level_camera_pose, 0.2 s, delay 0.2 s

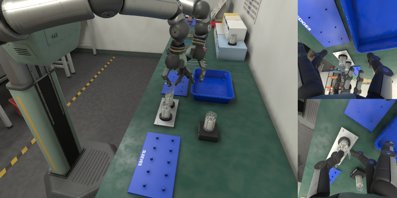R 97 441 743, -6 100 1, 93 5 35, 13, tips 0 -17 145, 23 93 137, 0 14 146, -23 90 138. L 191 462 846, -23 93 -30, 80 0 -60, 105, tips 0 62 145, 23 -102 129, 0 -61 147, -23 -102 129. Base. Camera 568, -2 58 81, 100 3 0
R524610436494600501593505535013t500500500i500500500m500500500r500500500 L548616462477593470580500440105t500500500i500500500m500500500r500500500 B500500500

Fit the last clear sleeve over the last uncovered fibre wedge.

R524610435494600500593505535000t500504499i500504498m500494498 L548616462477593470580500440106m500499500
